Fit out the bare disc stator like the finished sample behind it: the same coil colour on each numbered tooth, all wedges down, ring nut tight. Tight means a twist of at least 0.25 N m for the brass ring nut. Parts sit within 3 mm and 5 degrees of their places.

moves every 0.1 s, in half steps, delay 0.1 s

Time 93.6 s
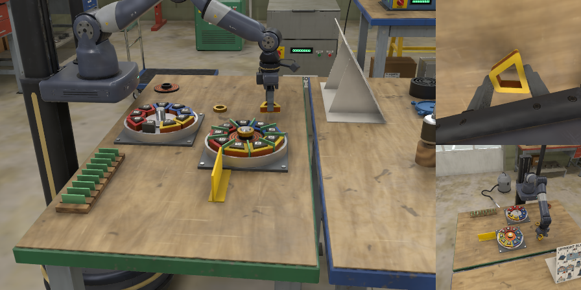C526 R532649634501600500497500400051e463545656

R384474454501510502500
R384472454501510502500
R382472455499510503500
R382474455499510503500
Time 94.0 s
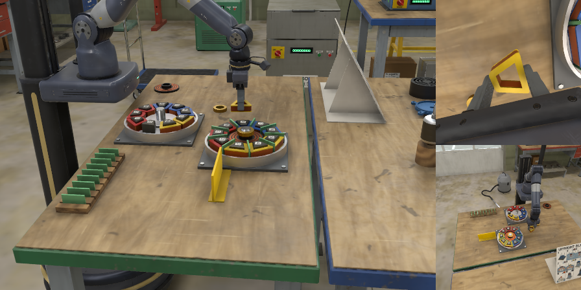C526 R507644624501600500489500401051e450528651

R382474455500510500500
R385478456500510500500
R384484454501510502500
R383492452501510502500
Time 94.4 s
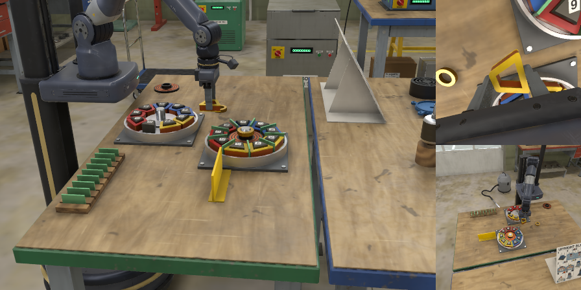C526 R482640614501600501482501402051e436518646

R383496452498510501500
R384498454498510501500
R385498456501510502500
R393500459501510502500
